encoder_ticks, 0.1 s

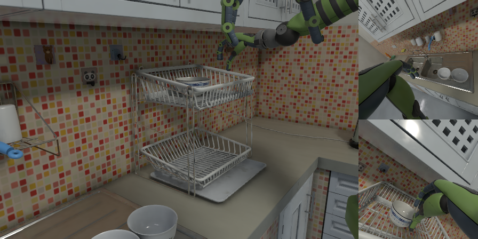R joints 38 -24 -15 127 1 -19 -19, 343 -723 484, 42 -53 -74, 46 -58 67, 39, tips 15 13 147, 23 68 144, 6 68 144. L joints -59 15 -1 91 -43 74 64, 433 -85 558, 0 0 -100, -100 0 0, 118, tips 15 27 141, 23 -110 144, 6 -110 144. Torso joints 532. Camera 628 355 548, -9 -96 -25, -99 10 -1
2479,1773,1880,3494,2056,1835,1830,39,15,13,147,23,68,144,6,68,144,1374,2222,2042,3079,1559,2886,2781,118,15,27,141,23,-110,144,6,-110,144,532

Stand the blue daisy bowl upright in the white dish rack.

2507,1677,1902,3541,2061,1891,1814,46,15,9,146,23,73,144,6,73,144,1374,2222,2042,3080,1558,2886,2782,118,15,27,141,23,-110,144,6,-110,144,532
